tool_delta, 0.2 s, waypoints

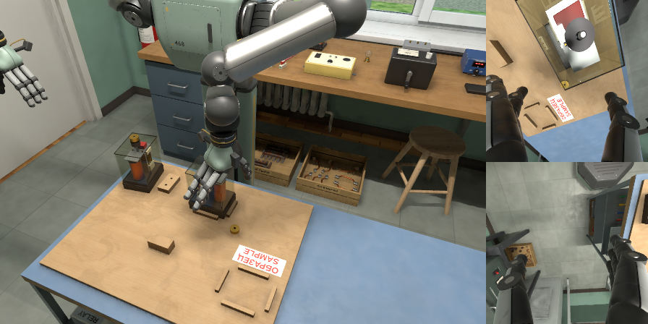R -667 486 901, 0 100 0, 92 0 -39, 126, tips 0 -75 145, 23 74 147, 0 74 147, -23 74 147. L -45 605 628, 0 100 0, 79 0 61, 126, tips 0 72 145, 23 -99 132, 0 -71 147, -23 -102 129. Base. Camera 755, 0 64 77, 100 0 0

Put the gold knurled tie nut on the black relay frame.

R500500500 L478499537501499468501t500500500i500497497m500500500r500500500 B500500500
